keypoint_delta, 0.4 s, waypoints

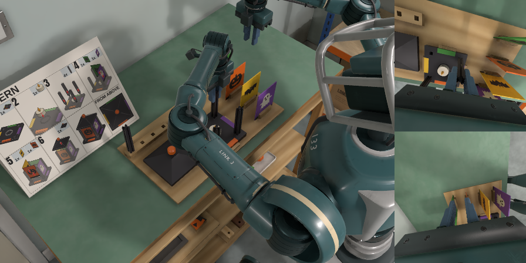R 167 859 1051, 0 100 0, 71 0 -70, 22. L 46 928 862, 0 100 1, 70 0 71, 16. Base. Camera 1050, -1 79 61, 100 1 0

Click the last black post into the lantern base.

R501500500 L500497500510501510491500489 B499501500
